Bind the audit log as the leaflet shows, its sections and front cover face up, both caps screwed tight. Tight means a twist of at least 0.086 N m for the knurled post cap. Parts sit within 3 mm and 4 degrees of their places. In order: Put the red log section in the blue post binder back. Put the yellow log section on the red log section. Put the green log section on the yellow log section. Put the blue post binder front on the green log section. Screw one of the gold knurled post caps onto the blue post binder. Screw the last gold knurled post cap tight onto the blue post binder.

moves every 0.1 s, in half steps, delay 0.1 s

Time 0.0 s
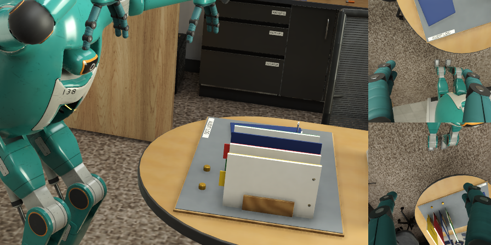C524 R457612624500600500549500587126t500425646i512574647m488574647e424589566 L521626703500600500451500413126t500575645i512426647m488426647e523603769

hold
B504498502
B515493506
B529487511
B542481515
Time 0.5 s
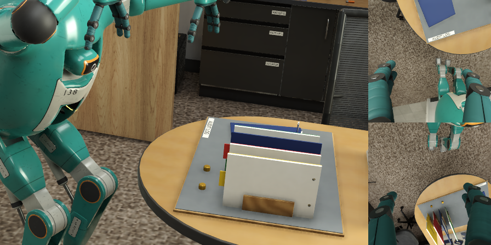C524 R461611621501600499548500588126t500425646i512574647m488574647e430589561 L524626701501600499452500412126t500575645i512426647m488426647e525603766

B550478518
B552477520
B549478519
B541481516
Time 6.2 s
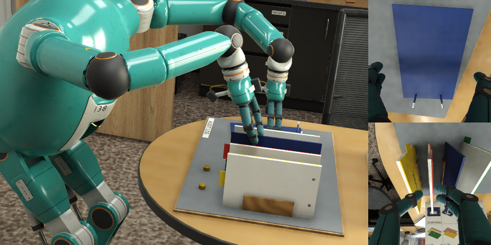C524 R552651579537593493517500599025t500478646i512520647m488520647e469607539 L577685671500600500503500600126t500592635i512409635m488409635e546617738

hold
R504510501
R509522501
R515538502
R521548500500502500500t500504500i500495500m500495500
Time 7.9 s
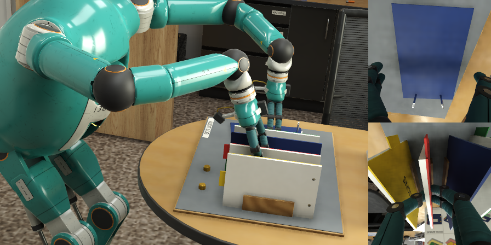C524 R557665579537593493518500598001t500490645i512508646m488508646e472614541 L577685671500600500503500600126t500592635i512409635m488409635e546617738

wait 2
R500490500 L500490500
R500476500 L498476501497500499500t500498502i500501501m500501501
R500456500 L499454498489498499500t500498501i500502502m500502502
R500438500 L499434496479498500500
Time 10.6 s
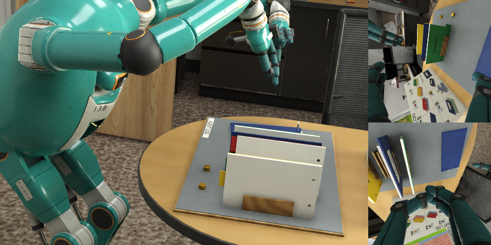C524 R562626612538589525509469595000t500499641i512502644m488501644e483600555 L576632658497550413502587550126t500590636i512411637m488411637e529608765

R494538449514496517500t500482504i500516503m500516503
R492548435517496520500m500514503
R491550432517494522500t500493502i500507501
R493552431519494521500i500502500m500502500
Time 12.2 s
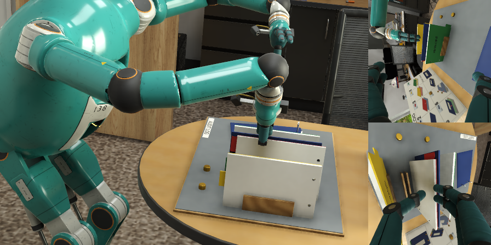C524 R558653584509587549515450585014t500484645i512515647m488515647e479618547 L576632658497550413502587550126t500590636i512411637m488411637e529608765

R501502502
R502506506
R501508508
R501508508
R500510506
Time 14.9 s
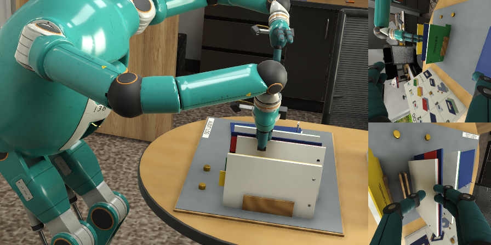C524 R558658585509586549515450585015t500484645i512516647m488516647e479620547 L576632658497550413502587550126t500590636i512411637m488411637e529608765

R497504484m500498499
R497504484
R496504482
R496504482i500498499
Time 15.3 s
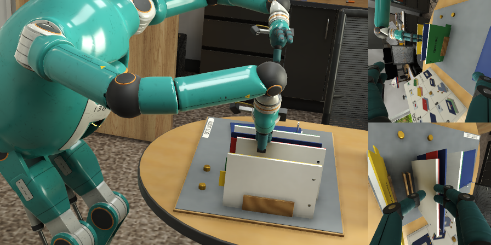C524 R558658582509586549515450585015t500484645i512516647m488515646e478620547 L576632658497550413502587550126t500590636i512411637m488411637e529608765

R497504484
R498504486m500501500
hold
Ri500498500
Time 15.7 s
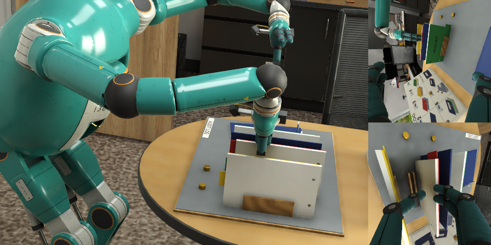C524 R557658579509586550515450585014t500484645i512516647m488515646e477620546 L576632658497550413502587550126t500590636i512411637m488411637e529608765

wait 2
R499504498
R498502494
R498500494
hold
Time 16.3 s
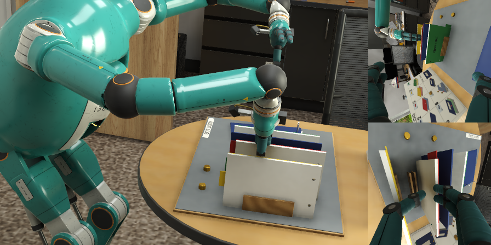C524 R557658578509586549515450585014t500484645i512515647m488515646e477620546 L576632658497550413502587550126t500590636i512411637m488411637e529608765

R501498502i500498500
Ri500499500
hold
R501500502i500501500
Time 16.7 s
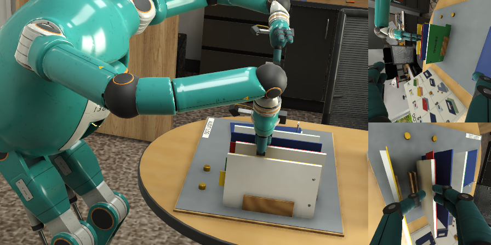C524 R557658578509587549515450585014t500484646i512513647m488515646e477620546 L576632658497550413502587550126t500590636i512411637m488411637e529608765

Ri500502500
hold
Ri500501500
R500502500496502499500
R501504502490504495500
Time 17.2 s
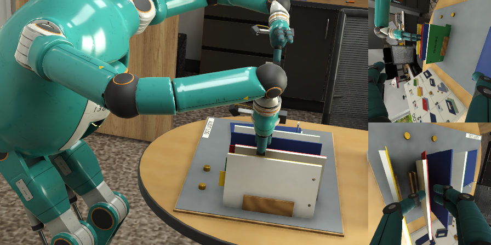C524 R557658579509587549515450585014t500484646i512515647m488515646e477620546 L576632658497550413502587550126t500590636i512411637m488411637e529608765

R501506504484506488500
R502510506476506484500
R502510508471508482500
R503510510471510480500
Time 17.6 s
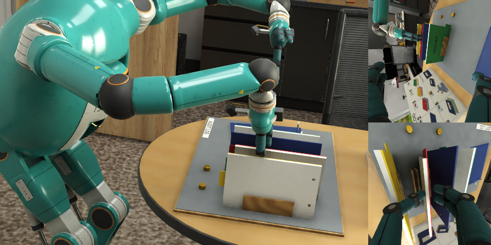C524 R558660579519592535515462591014t500484646i512515647m488515646e473619542 L576632658497550413502587550126t500590636i512411637m488411637e529608765

R504514507472510479500
R504516507475508481500t500504500i500496500m500497500e488490489
R506516506480506483500t500505500i500495500m500496500
R508514506486504488500t500505500i500495500
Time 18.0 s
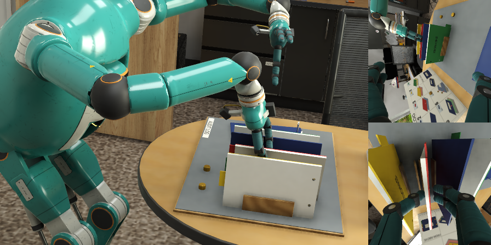C524 R559663580534593515517478596012t500485646i512514647m488514646e471618540 L576632658497550413502587550126t500590636i512411637m488411637e529608765

R508514504493502492500t500505500i500495500m500496500
R505512503t500501500i500498500m500496500
R503508501499500498500i500500499
Rt500508497i500494498m500496499
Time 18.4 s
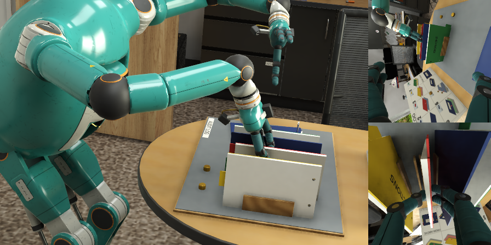C524 R560665581540591510517482597006t500487646i512510647m488510647e471619540 L576632658497550413502587550126t500590636i512411637m488411637e529608765

Rt500521489i500485493m500488494
R500500500t500531481i500476488m500479489
Rt500532479i500474486m500476487
hold
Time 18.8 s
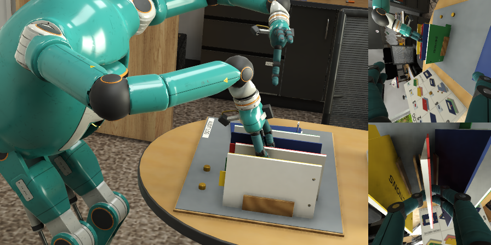C524 R561665581540591510517482597001t500491645i512509646m488509646e471619540 L576632658497550413502587550126t500590636i512411637m488411637e529608765

hold
R500490500m500476487
R500478500
R500458500 L497498499
R500440500
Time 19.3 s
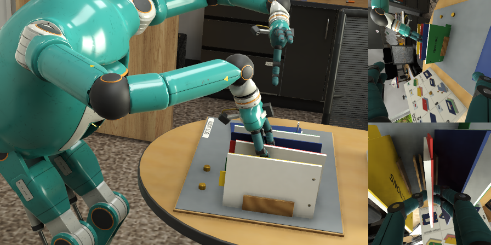C524 R560661581539591510517482597001t500491645i512509646m488510646e471617540 L576632658497550413502587550126t500590636i512411637m488411637e529608765

R500422500
R500410500
R502398499
R502392499e509446514
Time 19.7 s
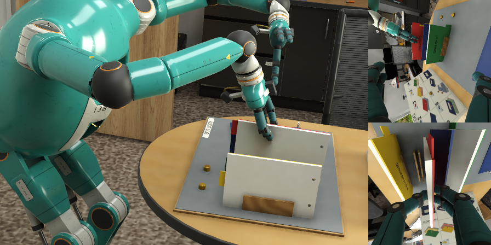C524 R560645581540591510517482597001t500491645i512509646m488510646e472609542 L576632658497550413502587550126t500590636i512411637m488411637e529608765

R502394506e510446518
R501406516502500499500e513450521
R504434539506498500500
R507462561510496499500
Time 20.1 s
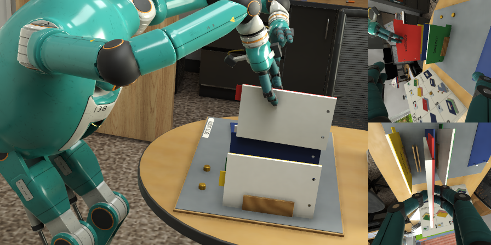C524 R561624583540591511517481597001t500491645i512509646m488510646e475599546 L576632658497550413502587550126t500590636i512411637m488411637e529608765

R508490586514494498500
R511506601518492496500
R511516608520492498500
R511516608520492498500e531516532
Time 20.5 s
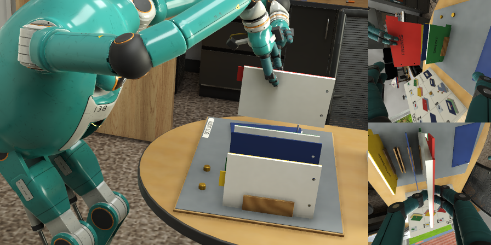C524 R563623603540589523512470595001t500491645i512509646m488510646e482601552 L576632658497550413502587550126t500590636i512411637m488411637e529608765

R511516608518492496500e530514535
R511514608518492496500
R509514602518492498500
R508514592518494498500t500530481m500475486
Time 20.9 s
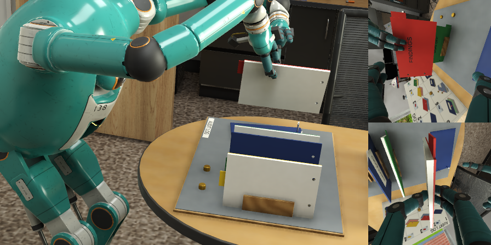C524 R565627629539584539506456590001t500491645i512509646m488510646e489605560 L576632658497550413502587550126t500590636i512411637m488411637e529608765

R507510569514496498500
R504506545508496498500
R503502522
R500500506502500499500 L500500500
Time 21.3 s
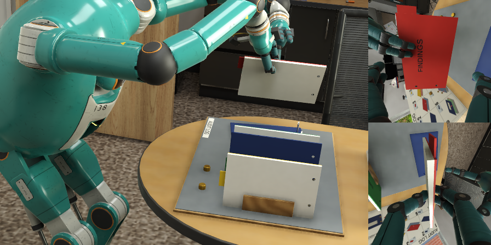C524 R566628640538581545503450587001t500491645i512509646m488510646e492608565 L576632658497550413502587550126t500590636i512411637m488411637e529608765

hold
hold
L500504494498500501500
L502510487494502502500
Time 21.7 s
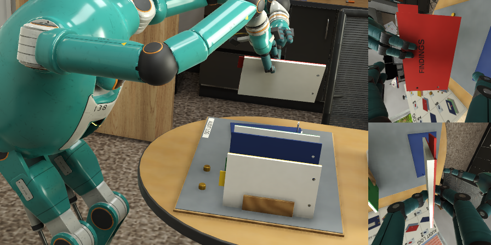C524 R566628640538581545503450587001t500491645i512509646m488510646e492608565 L576632658497550413502587550126t500590636i512411637m488411637e529608765

L503518476490502503500
L504522465489502504500
L502524460491504505500
L502524460493502504500
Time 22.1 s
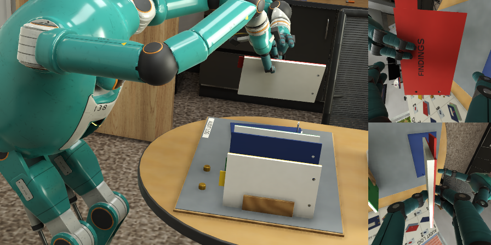C524 R566628640538581545503450587001t500491645i512509646m488510646e492608565 L576636652495544410500590544126t500590636i512411637m488411637e533614761

L499518465
L498514473497500499500
L498508482
L499506490t500497503i500504503m500504503
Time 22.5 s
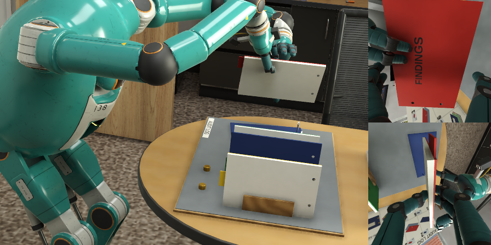C524 R566628640538581545503450587001t500491645i512509646m488510646e492608565 L576639645494541409500591541126t500590636i512411637m488411637e535618758

Lt500489508i500512508m500512508
Lt500488508
Lt500486507i500512507m500512507
Lt500488504i500501500m500501500
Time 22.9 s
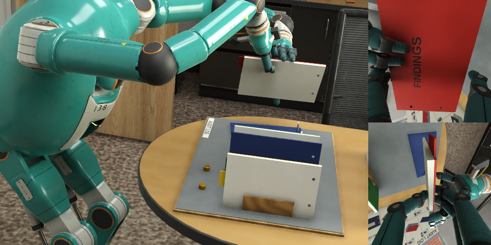C524 R566628640538581545503450587001t500491645i512509646m488510646e492608565 L576640644494541409500591541126t500580643i512420643m488420643e535618758

Lt500498500i500503501m500503501
Rt500529482m500474485 Lt500486505i500514505m500514505
Lt500473507i500528508m500528508
Lt500464507i500533508m500532508
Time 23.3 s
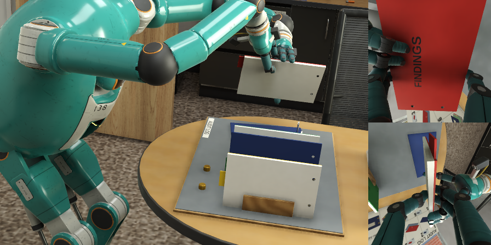C524 R566628640538581545503450587001t500491645i512509646m488509646e492608565 L576640644494541409500591541126t500576644i512423644m488423645e535618758

Lt500464507
Lt500461507i500532508m500532508
Lt500462507
hold
L499500498
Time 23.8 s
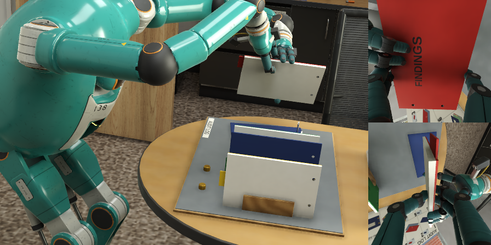C524 R566628640538581545503450587001t500491645i512509646m488509646e492608565 L576640644494541409500591541126t500575645i512423644m488423645e535618758

hold
Rt500523487i500480490m500480489
R501500502t500508496i500493497m500493497
Rt500499500i500501500m500501500
Rt500498500i500502500m500502500
R500500500t500498500i500503500m500504500
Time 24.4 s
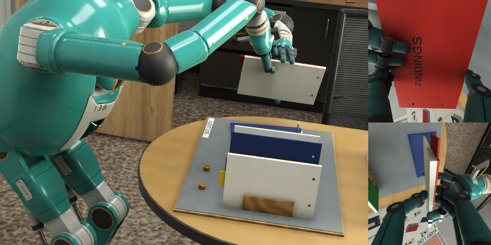C524 R566628640538581545503450587005t500489645i512511647m488510646e492608565 L576640644494541409500591541126t500576645i512423645m488424645e536618758

Rt500497500i500504500m500504500
R499498498t500491500i500509500m500509500
R494492495t500489500 L500498500500500500500
R486482490t500492500i500506500m500506500
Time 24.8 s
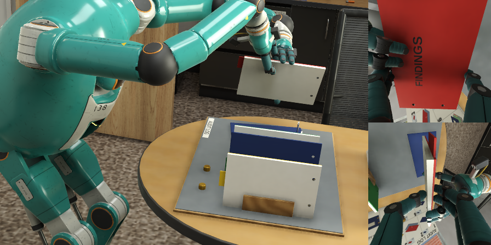C524 R566628640538580545503450586017t500482645i512516647m488516646e491608565 L576640644493541409500591541126t500576645i512424645m488424645e536618757

R472466479t500497500i500503500
R462452472t500501500e477474467
R455444464e471464463 L499502504504500501500
R455446456496500501500t500501500e470470463 L499508509513500500500
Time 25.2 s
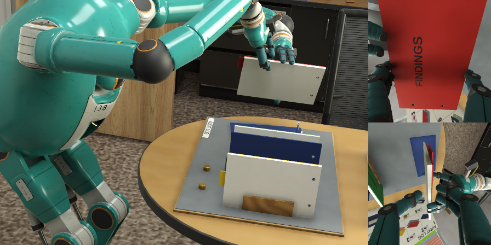C524 R560620635539580545503450586026t500477645i512521647m488520646e487603558 L576640644493541409500591542126t500576645i512424645m488424645e536618757

R462458441492502501500e471472467 L500518519525500498500
R473482427486504502500 L499532530537500497500
R482500409480504502500 L501536537547500496500
R486518397476506503500 L501546542556500497500
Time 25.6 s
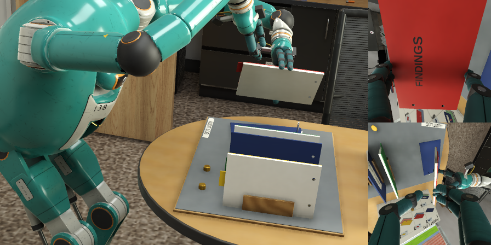C524 R552613621539584538505456590025t500478645i512521647m488520646e480599551 L576645649494559420501580560126t500576645i512424645m488424645e536612757

R491520392474508504500 L503542541558500496500
R491522392474508504500 L501544542556500497500
R491520392474506504500 L501546542556500497500
R491520392472506505500e464490474 L503546541558500496500e512494477
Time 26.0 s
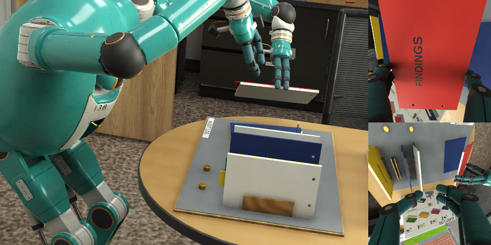C524 R550617598539590520510474596025t500478645i512521647m488520646e472598544 L576656659496587450502550587126t500576645i512424645m488424645e540608750

R492522394471508503500 L502546539555500495500
R493522397473508502500 L501546537553500496500
R493534410478506503500 L501550531545500496500
R494544428484504501500 L501552523533500498500
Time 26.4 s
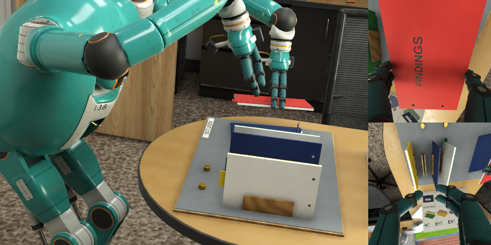C524 R549622575537593501516493598025t500478645i512521647m488520646e466598539 L577666669499599488503512599126t500576645i512424645m488424645e544608741

R495564458490504501500 L498554513519500500500
R496576482494502502500 L497550505
R498582494 L499540503502500499500
R500578500e488526489 L500524500
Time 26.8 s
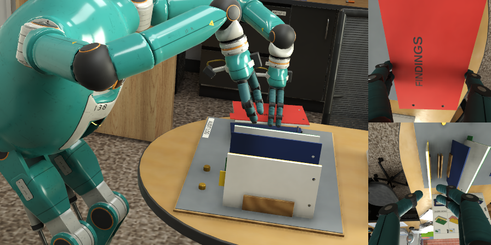C524 R548637566536593494518500598025t500478645i512521647m488520646e462605535 L577678671500600500502500600126t500576645i512424645m488424645e545612738

R500560500e494518494 L499510498
R500538500
R498518501 L500498500
hold
